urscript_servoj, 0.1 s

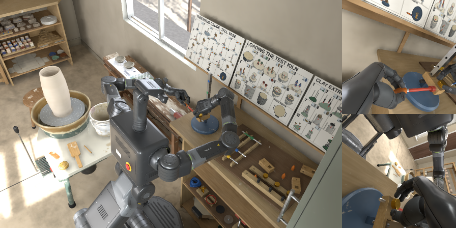R joints 92 10 -72 65 122 -91 -112, 489 71 112, 14 43 -89, -95 32 0, 25, tips 15 27 124, 24 68 125, 6 66 125, -10 40 64, -21 39 58. L joints 68 76 -70 106 129 -28 17, 500 227 86, -5 -86 -51, -100 5 0, 8, tips 15 -35 124, 23 -57 125, 6 -60 125, -10 -43 56, -22 -42 51. Torso joints 220. Base. Camera -438 -893 1315, 44 60 -67, 81 -59 0
servoj([1.6115, 0.1722, -1.2639, 1.1298, 2.1347, -1.5800, -1.9542]) # right
rq_move(188) # right
set_thumb([0.015, 0.027, 0.124]) # right
set_index([0.024, 0.068, 0.125]) # right
set_middle([0.006, 0.066, 0.125]) # right
set_ring([-0.010, 0.040, 0.064]) # right
set_little([-0.021, 0.039, 0.058]) # right
servoj([1.1934, 1.3284, -1.2269, 1.8561, 2.2513, -0.4923, 0.2992]) # left
rq_move(233) # left
set_thumb([0.015, -0.035, 0.124]) # left
set_index([0.023, -0.057, 0.125]) # left
set_middle([0.006, -0.060, 0.125]) # left
set_ring([-0.010, -0.043, 0.056]) # left
set_little([-0.022, -0.042, 0.051]) # left
set_torso([0.220])
set_base([0.000, 0.000, 0.0000])

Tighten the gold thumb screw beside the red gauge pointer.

servoj([1.6193, 0.1386, -1.2635, 1.0719, 2.1380, -1.6479, -2.0299]) # right
rq_move(207) # right
set_thumb([0.015, 0.030, 0.124]) # right
set_index([0.024, 0.065, 0.125]) # right
set_middle([0.006, 0.063, 0.125]) # right
set_ring([-0.010, 0.041, 0.066]) # right
set_little([-0.021, 0.039, 0.059]) # right
servoj([1.1948, 1.3274, -1.2286, 1.8574, 2.2479, -0.4913, 0.3026]) # left
rq_move(255) # left
set_thumb([0.014, -0.044, 0.122]) # left
set_index([0.023, -0.054, 0.125]) # left
set_middle([0.006, -0.054, 0.123]) # left
set_ring([-0.010, -0.044, 0.056]) # left
set_base([0.000, 0.000, 0.0002])
